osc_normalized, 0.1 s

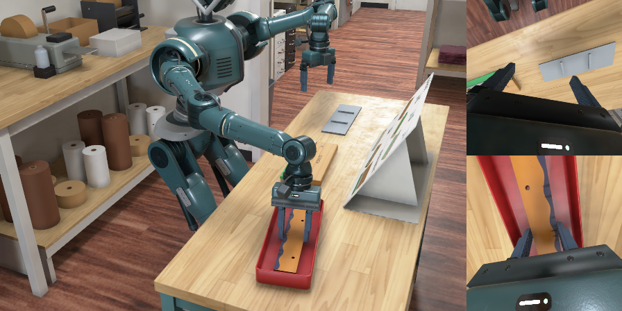R 596 -525 25, 6 -22 -97, -96 -27 0, 49. L 385 128 163, 0 0 -100, 42 91 0, 110. Base. Camera 991 -1452 760, -46 76 -46, 86 50 -3

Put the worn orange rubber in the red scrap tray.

[0.000, 0.003, -0.010, 0.000, 0.000, 0.000, 0.41, 0.000, 0.000, 0.000, 0.000, 0.000, 0.000, -1.00, 0.000, 0.000, 0.000]
